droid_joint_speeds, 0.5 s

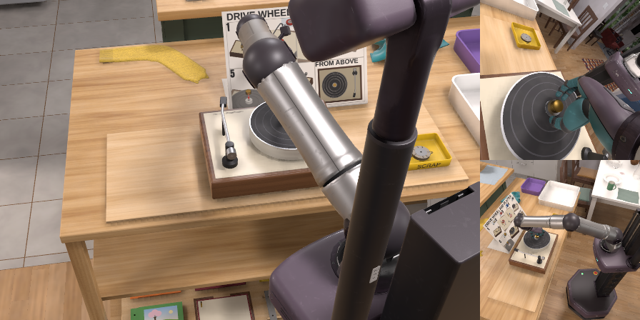R joints -6 63 -36 57 8 96 137, 567 -162 154, 0 0 -100, -93 -36 0, 45, tips 15 17 124, 24 77 126, 6 77 126, -10 42 59, -21 40 54. Torso joints 711. Base. Camera -392 533 1112, 63 -36 -69, -50 -87 0

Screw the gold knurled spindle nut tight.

[-0.33, -0.50, 0.07, 0.97, -0.76, -1.42, -1.13, 0.52, 0.000, 0.000, 0.000, 0.000, 0.000, 0.000, 0.001, -0.002, 0.000, 0.000, 0.000, 0.008, -0.001, -0.001, 0.006, 0.000, 0.000, 0.000, 0.000]
